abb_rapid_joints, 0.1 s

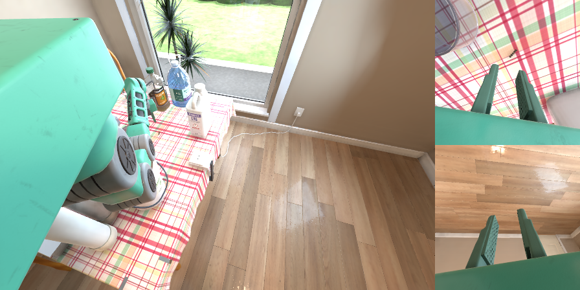R joints 3 -27 70 90 105 165 102, 427 -260 299, 26 -1 -97, 0 100 0, 33. L joints 104 11 49 38 140 118 -23, -136 798 108, 0 4 -100, 86 51 2, 30. Torso joints 386. Base. Head 86 52. Camera 206 75 773, 5 62 -78, 100 -7 0
T_ROB_R: MoveAbsJ [3.5,-26.6,69.7,90.2,105.4,165.1,101.7], vmax, fine, tool0;
T_ROB_R: g_MoveTo 32.8;
T_ROB_L: MoveAbsJ [103.7,11.3,48.9,38.3,140.4,118.2,-22.9], vmax, fine, tool0;
T_ROB_L: g_MoveTo 29.7;
Set_torso [386.3];
Set_base [0.0,0.0,0.0];
Set_head [85.8,51.6];

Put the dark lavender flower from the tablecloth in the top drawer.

T_ROB_R: MoveAbsJ [3.5,-26.6,69.6,90.2,105.3,165.0,101.7], vmax, fine, tool0;
T_ROB_L: MoveAbsJ [103.4,17.1,43.8,33.6,141.5,115.7,-22.5], vmax, fine, tool0;
Set_base [0.2,0.0,0.0];
Set_head [85.7,51.6];
